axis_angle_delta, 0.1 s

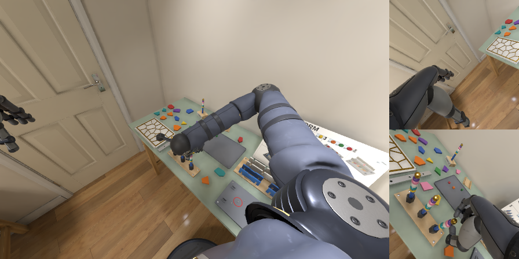R 453 -222 145, 0 0 -100, 58 -81 0, 11, tips 17 28 107, 18 64 108, 6 44 66, -10 42 58, -21 41 53. L 549 217 438, 0 0 -100, -100 0 0, 96, tips 15 12 123, 21 -106 124, 4 -106 125, -13 -107 122, -28 -104 102. Base. Head -31 44. Camera 122 -42 669, 62 -37 -69, -51 -86 0

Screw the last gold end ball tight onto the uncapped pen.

right position: 0.1 0.0 0.1; rotation: 0.02 -0.01 1.00 26.5; gripper: 1.3; thumb: 0.0 0.0 -0.1; index: -0.1 0.3 0.0; middle: 0.0 -0.1 0.7; ring: 0.1 -0.3 0.4; little: 0.1 -0.1 0.3
left position: 0.0 0.0 0.0; rotation: 0.70 -0.69 0.20 0.1
base: 0.0 0.0 0.0
head: 0.1 0.1
